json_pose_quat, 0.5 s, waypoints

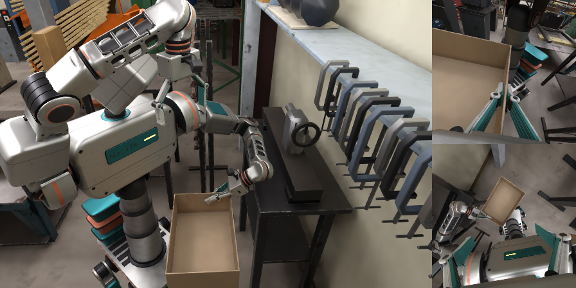R 337 60 1439, 0 0 -100, 0 -100 0, 144. L 279 213 939, -58 -58 -58, -71 71 0, 4. Camera 887 -395 1821, -56 60 -57, 74 68 -1
{"right": {"position": [0.337, 0.060, 1.439], "rotation": [0.001, -1.000, 0.000, 0.001], "gripper": 0.144}, "left": {"position": [0.279, 0.213, 0.939], "rotation": [0.425, 0.338, -0.821, 0.177], "gripper": 0.004}}

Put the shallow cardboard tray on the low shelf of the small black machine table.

{"left": {"position": [0.279, 0.213, 0.957], "gripper": 0.000}}
